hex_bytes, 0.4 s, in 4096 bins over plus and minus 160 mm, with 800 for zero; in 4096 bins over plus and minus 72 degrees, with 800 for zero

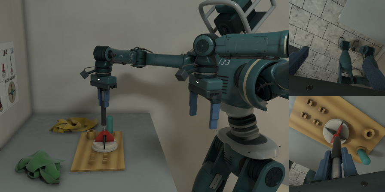R -165 343 1182, -1 100 1, -76 -1 65, 20. L 172 273 810, 0 100 0, -30 0 95, 110. Base. Camera 1401, 0 25 97, 100 -1 0

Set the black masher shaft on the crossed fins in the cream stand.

8047EF83880A8037FBE84800800800800800800000800800800
